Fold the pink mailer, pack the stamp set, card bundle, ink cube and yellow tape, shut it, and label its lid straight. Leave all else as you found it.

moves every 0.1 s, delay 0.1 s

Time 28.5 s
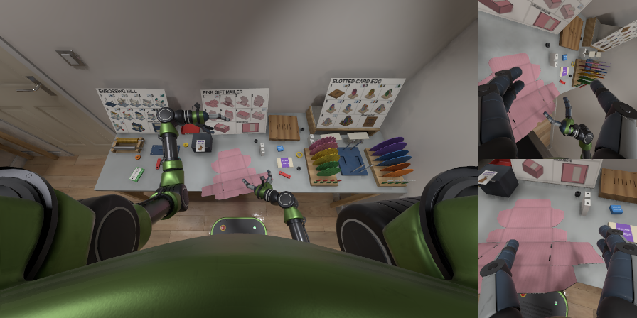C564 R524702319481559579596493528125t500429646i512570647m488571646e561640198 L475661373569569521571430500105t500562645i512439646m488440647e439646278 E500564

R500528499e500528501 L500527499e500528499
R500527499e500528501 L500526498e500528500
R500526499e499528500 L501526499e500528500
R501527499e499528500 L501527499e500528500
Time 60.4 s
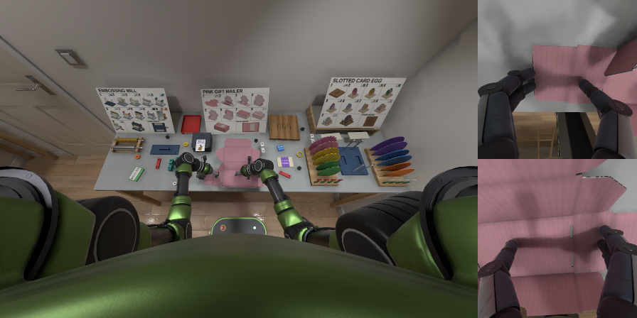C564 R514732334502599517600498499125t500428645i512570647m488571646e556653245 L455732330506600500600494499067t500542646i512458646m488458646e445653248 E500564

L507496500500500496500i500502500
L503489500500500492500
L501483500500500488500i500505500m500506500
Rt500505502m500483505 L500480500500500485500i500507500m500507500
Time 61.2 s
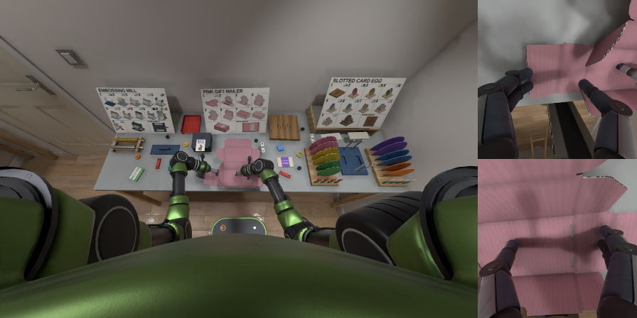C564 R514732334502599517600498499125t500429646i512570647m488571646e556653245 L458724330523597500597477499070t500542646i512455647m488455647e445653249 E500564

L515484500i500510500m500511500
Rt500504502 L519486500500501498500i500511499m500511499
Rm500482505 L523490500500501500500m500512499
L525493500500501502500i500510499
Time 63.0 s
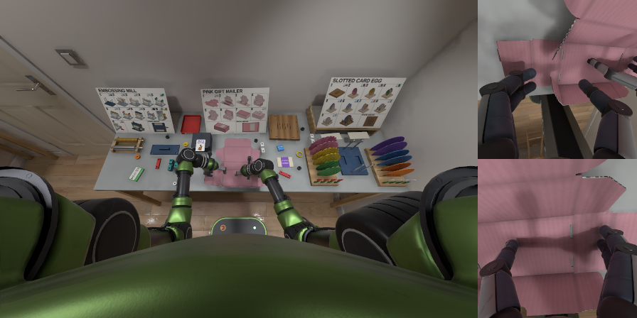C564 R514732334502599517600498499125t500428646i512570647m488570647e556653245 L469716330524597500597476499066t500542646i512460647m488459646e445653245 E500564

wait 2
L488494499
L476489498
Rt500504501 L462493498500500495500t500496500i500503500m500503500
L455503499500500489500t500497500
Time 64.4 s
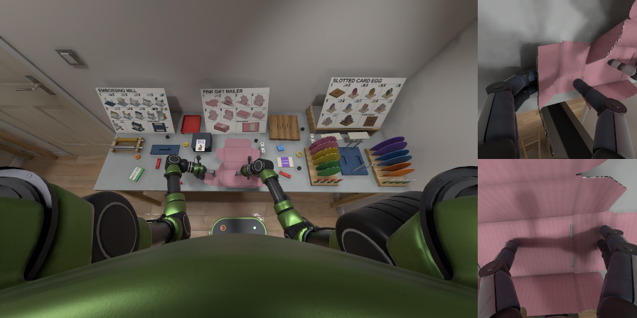C564 R514732333502599517600498499125t500428645i512570647m488571647e556653245 L457727329539592500592461499046t500532646i512469647m488468647e443653253 E500564

L514503500501500530500t500493500i500507500m500506500
L506502500501500528500t500488500i500512500m500512500
L502502500501500524500t500489500i500512500m500512500
Rm500484503 L500501500501500522500t500488500i500499500m500512500
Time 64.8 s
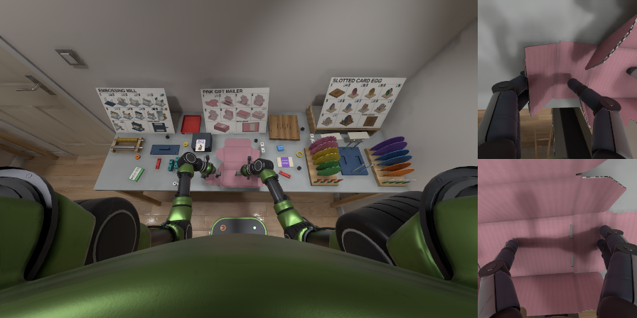C564 R514732334502599517600498499125t500428645i512570647m488570647e556653245 L460729330507600500600493499029t500523646i512477647m488476647e445653247 E500564

Rt500504502 L503501500501500520500t500495500m500510500
L506501500501500519500t500496500m500500499
L508500500500500519500t500499499i500506499m500501499
L508498500500500520500t500496498i500510498m500503498
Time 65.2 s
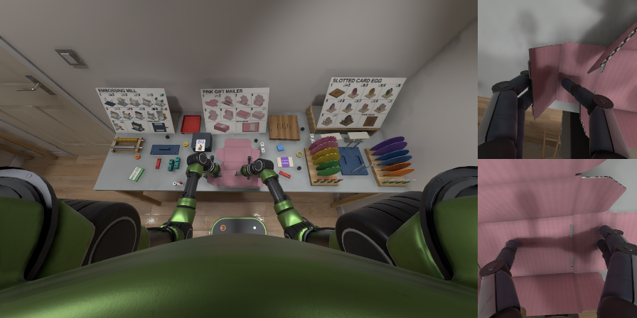C564 R514732334502599517600498499125t500428646i512570647m488570646e556653245 L461730330484599501599516499019t500515645i512475647m488482647e445653246 E500564

Rt500505502 L506498500500500515500t500495497i500511498m500506498
Rm500485505 Lt500495498m500506498
Lt500496499i500505499m500506499
Li500504499m500505499
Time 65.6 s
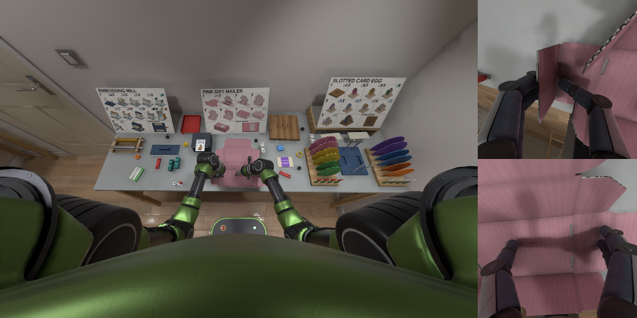C564 R514732334502599517600498499125t500428646i512570647m488571646e556653245 L462729330469595500595531499007t500509643i512485645m488485645e445653247 E500564

Lt500498500i500504499m500505499
Rt500504501 Lt500498500i500504500
Li500504500m500504499
Lt500498499i500504499m500504499
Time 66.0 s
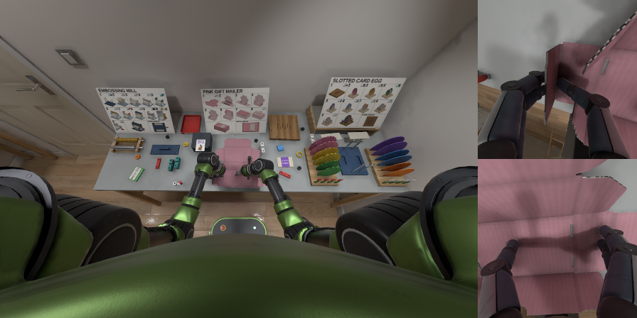C564 R514732334502599517600498499125t500429646i512570647m488571647e556653245 L462729330469595500595531499002t500507643i512488645m488488645e446653247 E500564

Rt500504501 Lt500498499i500504499m500505499
hold
hold
Rm500484504 Lt500498500
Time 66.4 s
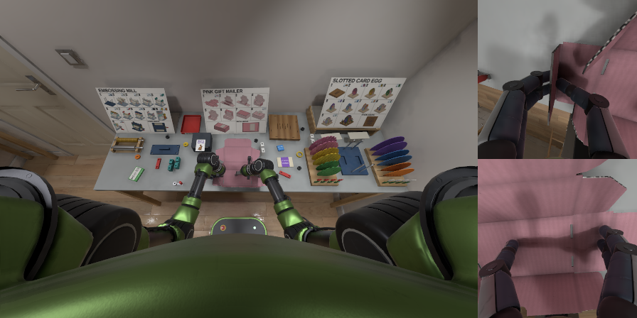C564 R514732334502599517600498499125t500429645i512570647m488571647e556653245 L462729330469595500595531499000t500506642i512489645m488489645e446653247 E500564

hold
Li500503499
Li500504499m500505499
Rt500504501 Lt500498499
Lt500497499
Lm500505498
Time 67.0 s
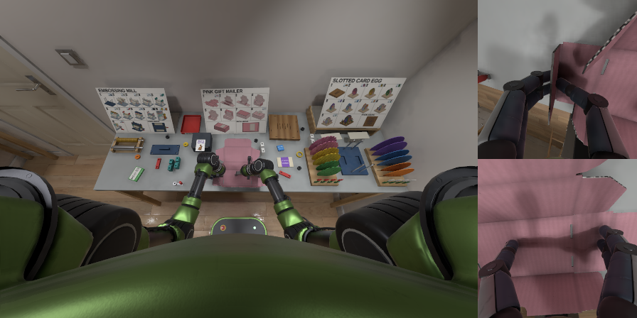C564 R514732334502599517600498499125t500428645i512570647m488571647e556653245 L462729330469595500595531499000t500505643i512489646m488490646e446653247 E500564

L501495499501500500500
L503488499503500499500i500504499
Rt500504502 L506481499505501498500
L509477498506501496500m500505498
L512477498506502496500t500496499
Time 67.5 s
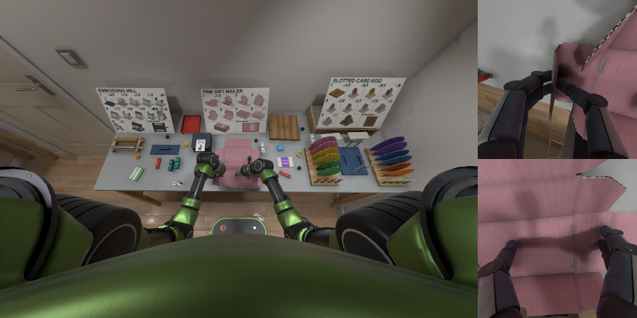C564 R514732334502599517600498499125t500428645i512570647m488571647e556653245 L463726330470595503595531499000t500505643i512490646m488490646e445653245 E500564

L514478497506502496500i500504498
L515481497506502497500
L516483498506501496500i500505498m500506498
L516485498505501494500t500495498
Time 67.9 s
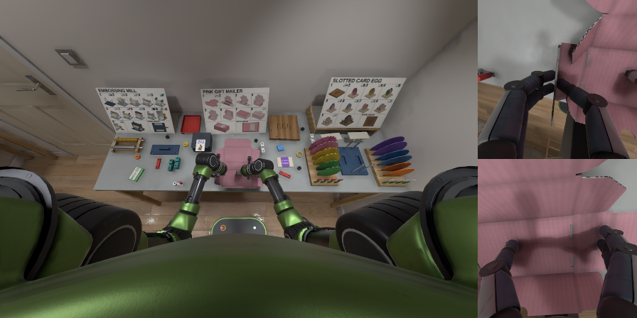C564 R514732334502599517600498499125t500428645i512570647m488570647e556653245 L467719329474596510596526499000t500505644i512490646m488490646e444653240 E500564

Rm500485503 L516488499503500490500
Rt500504502 L511494499502500484500t500497498i500502499m500502499
L504500499501500477500t500499500i500499500m500499500
L498505499503500471500t500501500i500498500m500498500
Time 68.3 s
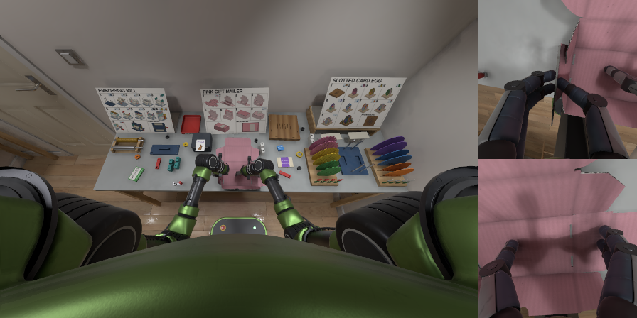C564 R514732334502599517600498499125t500428646i512570647m488570646e556653245 L472715329484598515599517500000t500506644i512490646m488491646e443653237 E500564

L495509499505500467500t500502500i500497500m500498500
Rm500486504 L495510499507499466500i500499500m500500499
L498511499507498466500t500501499i500498500m500500499
Rt500504501 L501510499507497466500t500511500i500491500m500493501
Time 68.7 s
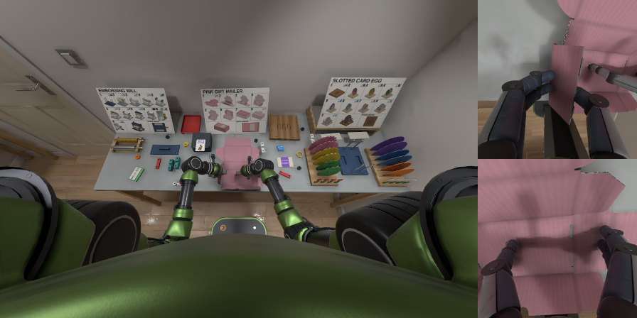C564 R514732334502599517600498500125t500428646i512570647m488571646e556653245 L472717329517597519598483499004t500509644i512488646m488487645e445652234 E500564

Rm500485505 L506510499507496466500t500522500i500484500m500480503
L509507499506496466500t500516501i500491501m500480506
L510504498506496466500t500514501i500488501m500467508
Rt500503501 L509500498505496466500t500505501i500493501m500465508
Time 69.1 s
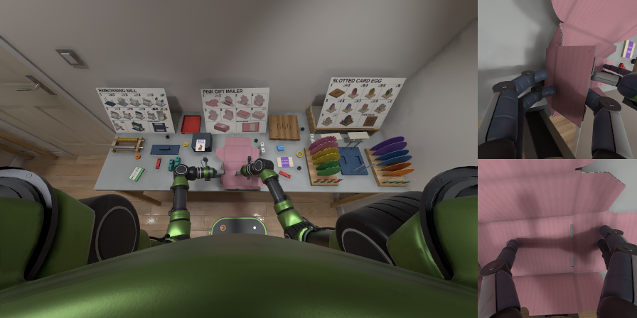C564 R514732334502599517600498499125t500429646i512570647m488571647e556653245 L474717329551582527585447500025t500526645i512476646m488491639e447653235 E500564

L507495499504496466500t500511500i500486500m500454506
L508487500503496471500t500505500i500493500m500473499
Rt500503501m500485504 L513486500502497479500t500511500i500486500m500489499
L519490499501499488500t500516500i500479499m500496500
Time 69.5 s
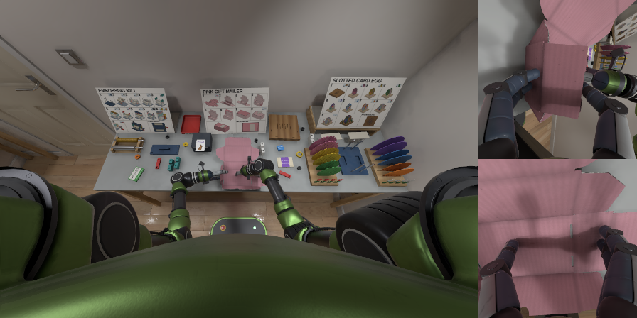C564 R514732334502599517600498499125t500428646i512570647m488571647e556653245 L477715329576556533559419500063t500536645i512463647m488449647e447653241 E500564

L523495499t500515500i500479498m500502500
L520499499i500488499m500504501
Li500501500m500507501
L507501499i500506501m500509501
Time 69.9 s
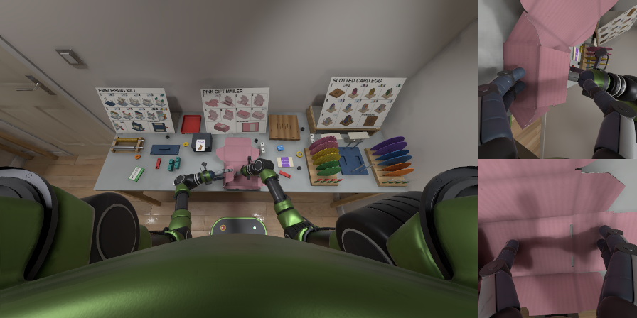C564 R514732334502599517600498499125t500428646i512570647m488571647e556653245 L483713329581548534551414499092t500552646i512442646m488442646e446653241 E500564

Rm500485503 Lm500509501
L502501500m500508501
Lm500507501
Lm500506501
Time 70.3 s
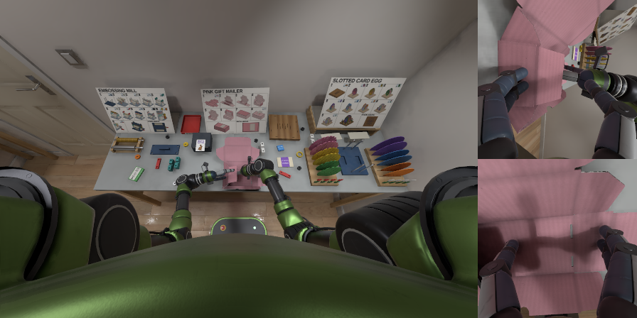C564 R514732334502599517600498499125t500428646i512570647m488571646e556653245 L484713329581548534551414499088t500553646i512448647m488447646e446653240 E500564

hold
hold
L491501500m500504500
L482501501500500502500t500496500i500504500m500506500
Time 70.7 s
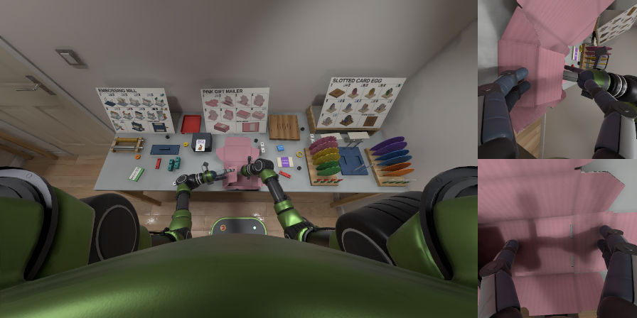C564 R514732334502599517600498499125t500428646i512570647m488571646e556653245 L484713329581548534551414499086t500553646i512448647m488450647e446653241 E500564

L474499501499500506500t500495500
Rm500486504 L473494501499501510500t500492500i500508500m500505500
Rt500503501 L476483501499502513500t500495500i500505500m500505500
L482474501498502515500t500495500i500508500
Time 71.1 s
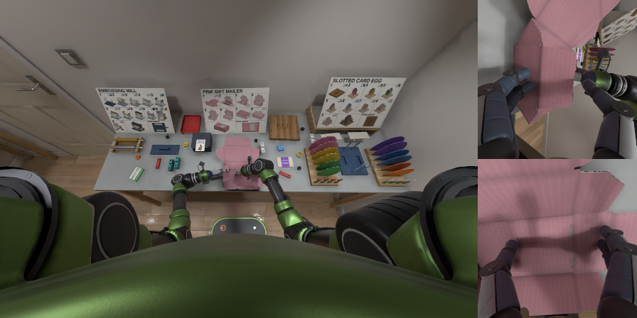C564 R514732334502599517600498499125t500428645i512570647m488570646e556653245 L477712329579552534555417500076t500548646i512452647m488456647e447653241 E500564

Rm500486505 L489469501497502522500t500495500i500505500m500505500
L496469501497502530500t500495500i500505500m500505500
L501473500497503537500t500495500i500505500m500505500
R500505498 L503479500498503541500t500498500i500502500m500501500
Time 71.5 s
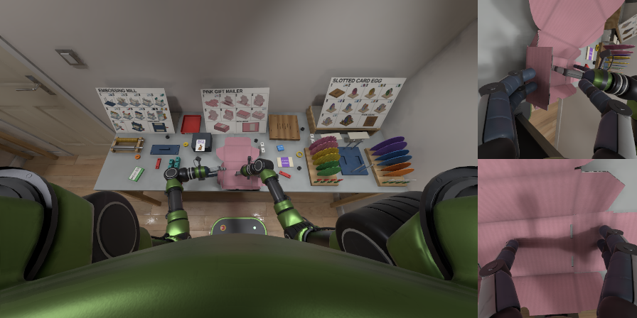C564 R514732334502599517600498499125t500428646i512570647m488571647e556653245 L472704329565569530573431500064t500541646i512459647m488461647e449652234 E500564

R499496499 L506486500502504543500t500492499i500506499m500506499
R498485499t500505500i500496500m500490501 L509492500505505543500t500502500i500498500m500496500
R501470496502497503500t500504500m500496500 L514495501508508540500
R507457488503493504500t500504500i500495500m500502498 L519497501509509535500t500501500i500501500m500499500
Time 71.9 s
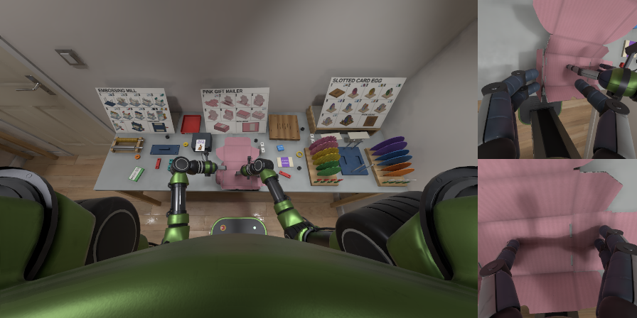C564 R514731333502599516600498499118t500431646i512569647m488563649e556653244 L473700329527592528596473496055t500536645i512463646m488465646e446651228 E500564

R517453473505486506500t500504500i500495500m500501498 L531499501507509525500
R524457459507480508500t500504500i500496500 L541504500505507515500t500496500i500504500m500504500
R526470449508477509500t500504500i500496500m500498499 L545519500t500496500
R524483444508475509500t500504500i500496500m500493500 L540537499501503502500t500490499i500507499m500507499
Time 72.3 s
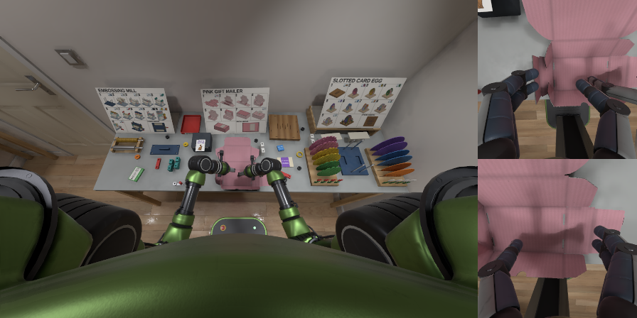C564 R517717327494598521599504512109t500436646i512563647m488563647e558652233 L481700329499594534599506486056t500537645i512464646m488464647e441652230 E500564

R523496440508475508500t500504500i500496500m500496500 L527558499t500497500i500503500m500503500
R521504437508475508500t500504500i500496500m500496500 L515571498t500502500i500499500m500499500
R516511440508476508500t500504500i500496500m500496500 L505570498
R509516445507477508500t500504500i500496500 L500560498i500498500m500498500
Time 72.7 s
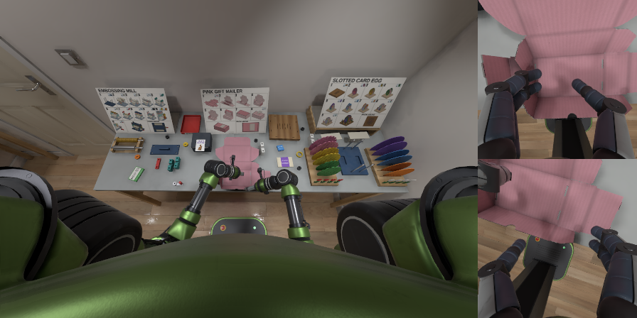C564 R525713308478594526591511540100t500441646i512558647m488558647e556648216 L491715330498594535598509484048t500533645i512468646m488467646e440652235 E500564

R502523455506479507500t500507501i500494501m500495501 L499543498
R498527465505483505500t500501500i500499500m500499500 L499528499
R497522478503489503500t500506500i500495500m500495500 L499515499
R498513488502494502500t500498499i500501499m500501499
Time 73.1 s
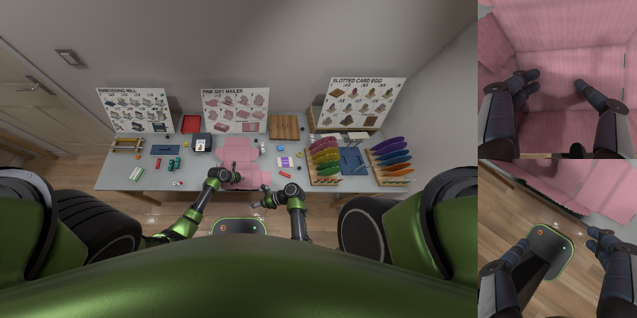C564 R527720293463589526578514561089t500447646i512553647m488553647e551645208 L492731330499594535598508483051t500534645i512466646m488466646e442653238 E500564

Lt500502501
hold
Lt500503502
Lt500504502
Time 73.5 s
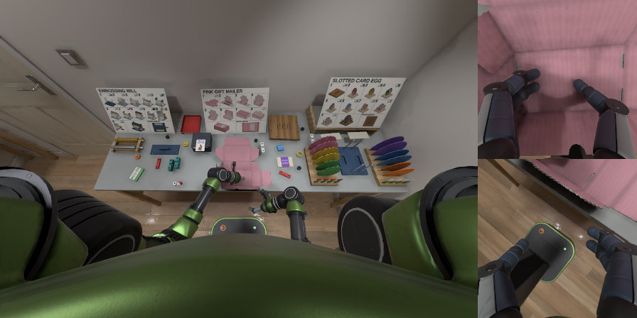C564 R526723290460588526574514566092t500445645i512554646m488554646e550645208 L492731330500593536598507483051t500534644i512466646m488465646e442653238 E500564

Lm500501501
hold
R500500503 Lt500505502
hold
Lt500505502
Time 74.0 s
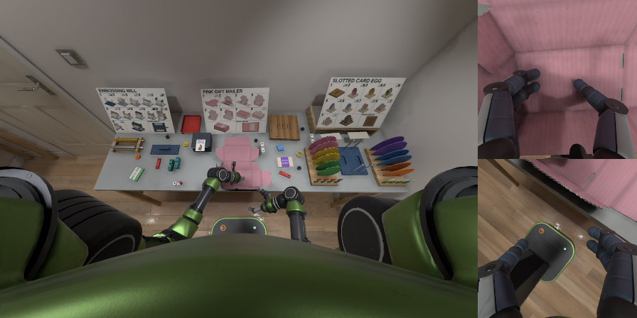C564 R526723290460588526574514566092t500445645i512554646m488554646e550645208 L492731330500593536598506483051t500534645i512466646m488466646e442653238 E500564

Lt500506502
hold
hold
R493510512 L498509499499499501500t500507501
R487517522 L498509499499499500500
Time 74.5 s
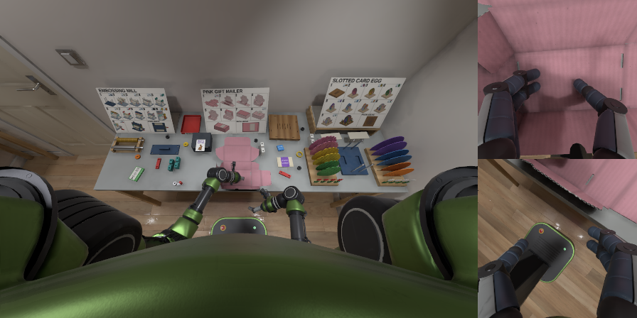C564 R526723291461588526574514566092t500445645i512554646m488554646e550645209 L492731330500593536598506483051t500534646i512466646m488466647e442653238 E500564

R488517529 Lm500499500
R493510529 L499509499m500499501
R498503528 Lt500507501
R499499526
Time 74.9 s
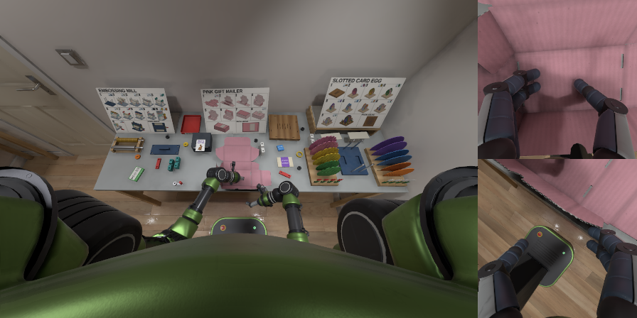C564 R523728299461588526574514566092t500445645i512554646m488554646e554648216 L492731330501594535598505483051t500535646i512466646m488466646e442653238 E500564

R497496525 Lm500498501
R493494524
R487494522
R482495519i500501501
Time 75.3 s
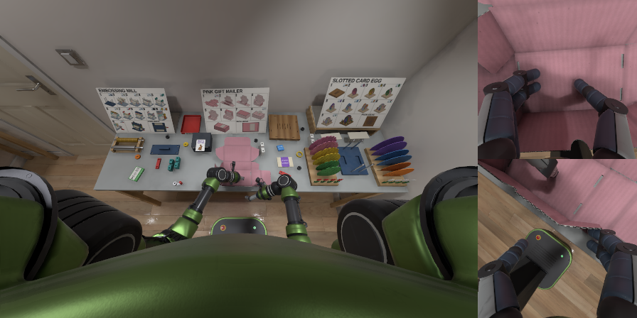C564 R521726307461588526574514565092t500445645i512554646m488554646e555650223 L492731330501594535598505483051t500535645i512466646m488467646e442653238 E500564

R478496515
R476498511 Lt500508501m500497501
R475499509
R480499507
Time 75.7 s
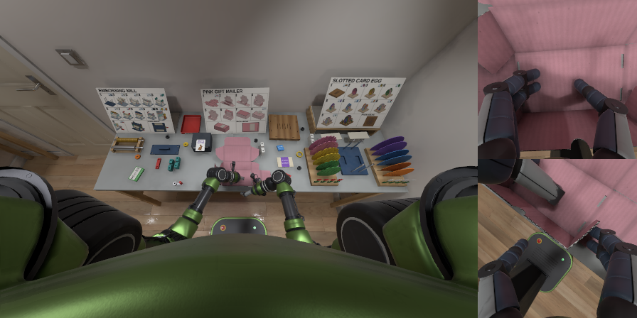C564 R514725312461588526574514565093t500445645i512555647m488554646e557651227 L492731330501594535598505483051t500535645i512466646m488467646e442653238 E500564

R505497503i500499500
R533493502t500504500i500501499m500495500
R549485514t500505500m500494500 Lm500496501
R550478530500501503500t500505500i500502500m500494500 Lm500496502
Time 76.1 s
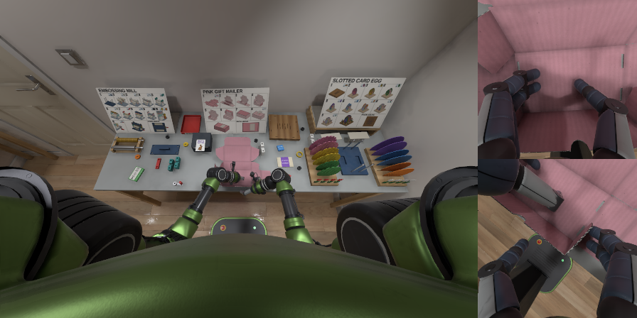C564 R517724313460588526574514566090t500447645i512555647m488552646e557651228 L492731330501594535598505483052t500535645i512466646m488467646e442653238 E500564

R542481543500504514500t500505500i500501500m500494500
R534488549500507525500t500505500m500494500 Lt500508501
R526497550500508529500t500505500m500494500 Lt500508501m500495501
R520501550501508526500t500509500m500491500
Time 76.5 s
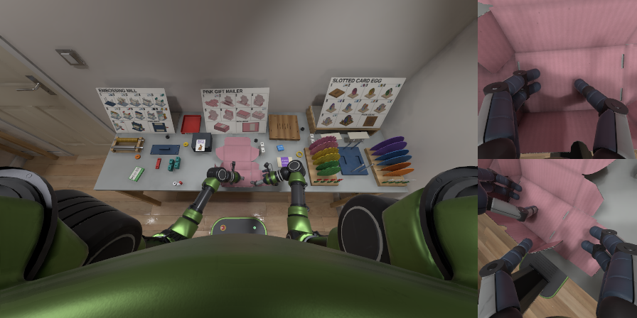C564 R530718326447580528574527562081t500453645i512557647m488544646e554653239 L492731330501594535598506484052t500535645i512466646m488467646e442653238 E500564

R514509551501505517500t500511500m500495500
R509517550t500505500m500495500 Lm500495502
R499521541t500505500m500495500 Lt500509501
R489520529500501500500t500504500m500495500 Lm500494502
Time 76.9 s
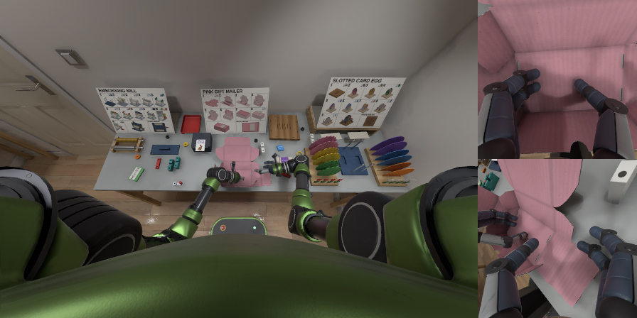C564 R534721342434568532570541559068t500462645i512557647m488538646e560652259 L492731330501594535599505484052t500535645i512466646m488466646e442653238 E500564

R481516516i500496500m500498500
R477511507t500514497i500487501m500491499 L499509499500500500500
R482505494t500501500i500493500m500498500
R490502482i500488500
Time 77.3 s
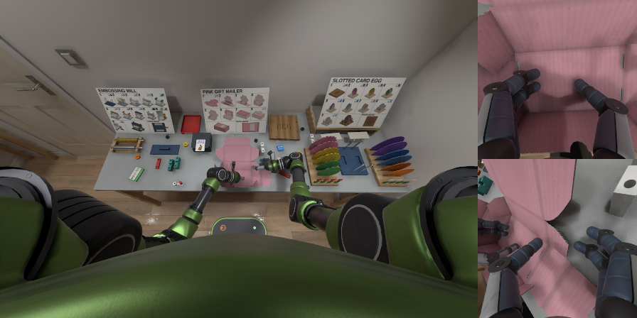C564 R528726348434568532570541558052t500471644i512549647m488531646e561650269 L492731330501594535599506484052t500535645i512466646m488466646e442653238 E500564

R496499474i500489499
R497496472i500488500
R496494473t500506499i500498500m500496500 Lm500493501
R493492475t500516496i500494499m500488498
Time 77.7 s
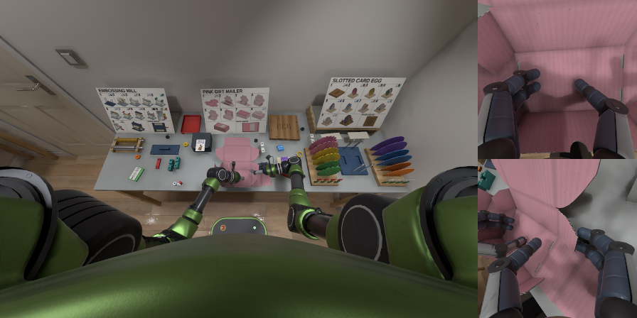C564 R526726340435568532571540558051t500467645i512537647m488533646e559652261 L492731330500594535599506484052t500536645i512466646m488466646e442653238 E500564

R489492478t500498500i500496500m500501500
R484493480 Lm500493502
R480496484m500507501
R479498488m500504500
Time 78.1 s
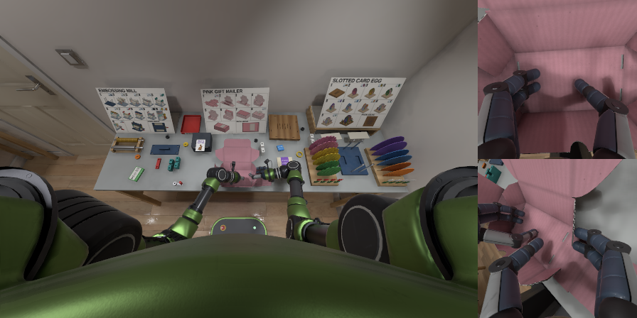C564 R522723333435569532571540558048t500468645i512534646m488532646e557653251 L492731330501594535599505484052t500536645i512466646m488466646e442653238 E500564

R484499493m500501500 Lm500492502
R494499496499500500500t500495500i500503500m500504500
R514490495496503497500t500495500i500505500m500504500
R532482492492507493500
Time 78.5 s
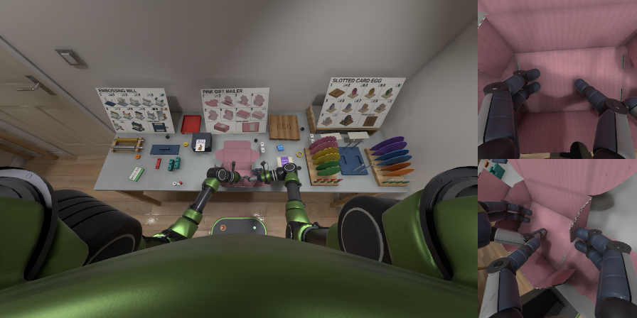C564 R518723330435569532571540558055t500464645i512536647m488536647e556653247 L492731330501594535599505484052t500536645i512466646m488466646e442653238 E500564

R539480491486512486500t500495500i500506500m500504500
R537484494481516481500i500503500
R531493499476520476500
R527501503474523474500 Lm500491502
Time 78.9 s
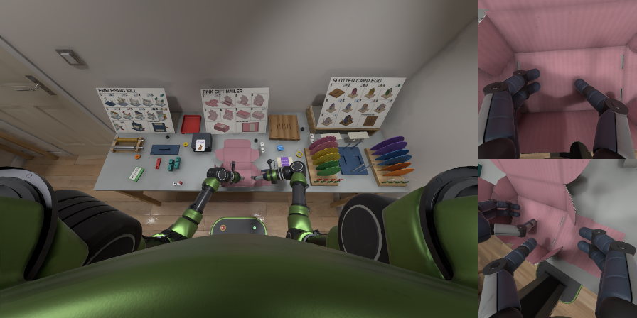C564 R530717328451583528584536541065t500459645i512541647m488540647e554653240 L492731331501594535599505484052t500536645i512466646m488466646e442653238 E500564

R523506506473523474500m500501500
R519509508475522475500 Lt500508501
R515508507480518480500
R511507504485514485500
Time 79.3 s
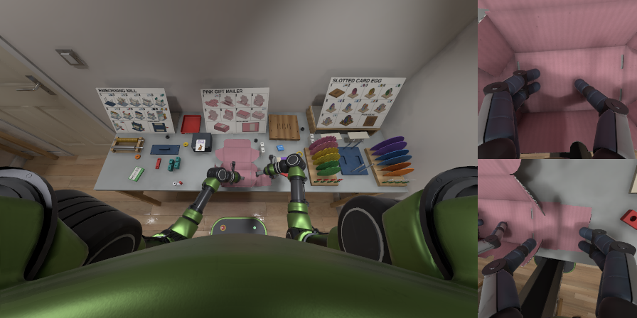C564 R538720329482598509598517510066t500458645i512541647m488541647e555653241 L492731330501594535599505484052t500536645i512466646m488466646e442653238 E500564

R507504502491508491500
R503502501
hold
hold
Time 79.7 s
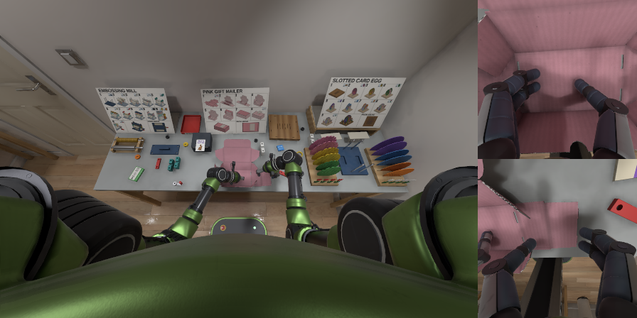C564 R541721329493600500600507499066t500458645i512541647m488541647e555653245 L492731330501594535599505484052t500536645i512466646m488466646e442653238 E500564

hold
R502514500 Lm500490502
R504527500
R504532500
R502527501
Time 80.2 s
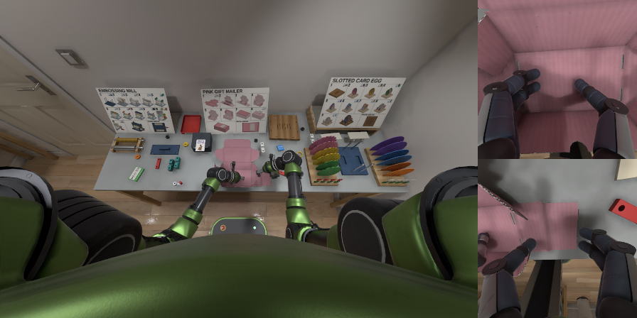C564 R541725329493600499600507499066t500458645i512541647m488541647e555653246 L492731330501594535599505484053t500536645i512466646m488466646e442653238 E500564

R497516501
R493508501
R490503501
R490501501i500499500 Lt500507501
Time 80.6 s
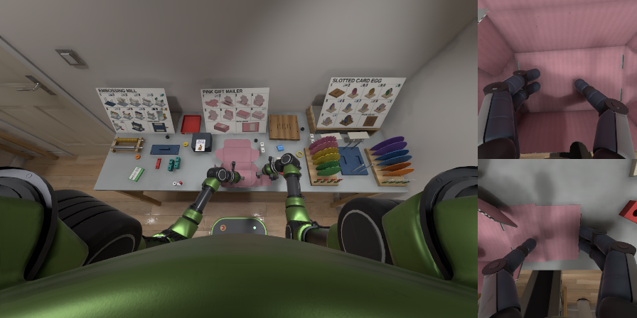C564 R541731330493600499600507499066t500458645i512542646m488541647e555653247 L492731330501594535599505484053t500536645i512466646m488466646e442653238 E500564

R494495500500500504500
R498489499500500509500
R500482499500500514500i500497500 Lm500490502
R499478500500500516500i500496500m500496500
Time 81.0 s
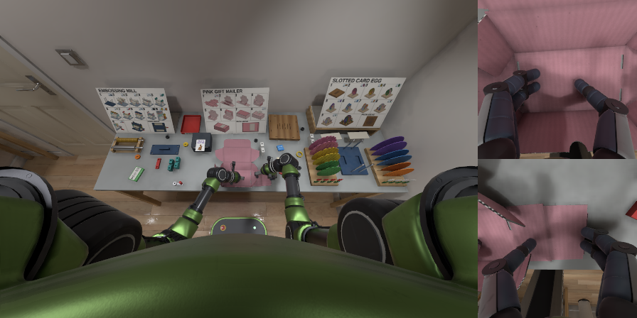C564 R539730330490600500600510499069t500458645i512544647m488544647e555653247 L492731330500594535599506484053t500536645i512466646m488466646e442653238 E500564

R495477500500500515500i500495500
R491477501500500513500i500494500m500495500
R488479501500500509500i500493500m500494500
R484482501i500492500m500493500
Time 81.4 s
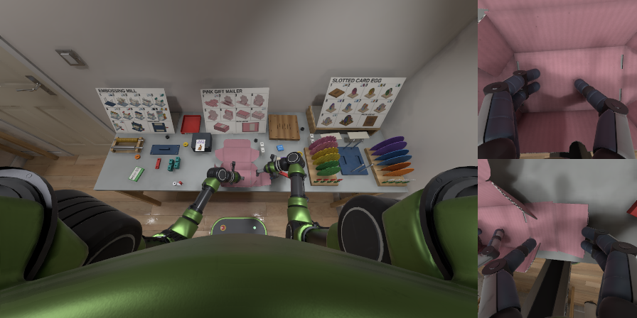C564 R538723330475597500597525499070t500458645i512545647m488545647e555653247 L492731330500594535599506484053t500535645i512466646m488465647e441653238 E500564

R480486501500500502500i500491500m500492500
R477490501500500499500i500490500m500491500
R475494501500500497500i500489499m500490499
R475498500500499496500
